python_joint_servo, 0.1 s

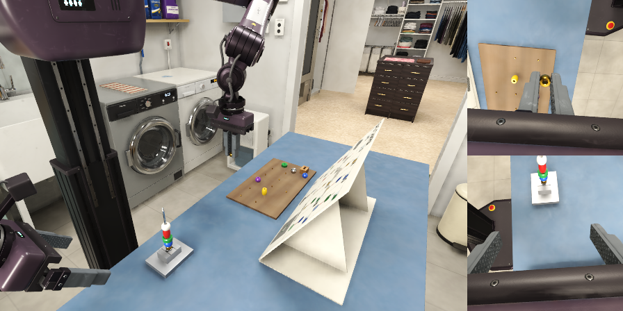R joints -13 51 -4 102 -76 1 4, 326 -223 161, 0 67 -74, 100 0 0, 110. L joints 76 57 -110 123 -66 -23 62, 317 211 175, 0 0 -100, -100 0 0, 13. Torso joints 916. Base. Camera 704 -320 510, -52 72 -47, 81 58 0
right.servo_j([-0.225, 0.895, -0.077, 1.788, -1.319, 0.017, 0.066])
right.gripper.move(0.110)
left.servo_j([1.328, 1.001, -1.920, 2.145, -1.160, -0.406, 1.082])
left.gripper.move(0.013)
torso.move(0.916)
base.move(0.000, 0.000, 0.000)

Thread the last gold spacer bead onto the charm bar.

right.servo_j([-0.226, 0.895, -0.077, 1.788, -1.318, 0.018, 0.065])
left.servo_j([1.335, 0.850, -1.895, 2.134, -1.217, -0.395, 1.238])
left.gripper.move(0.010)
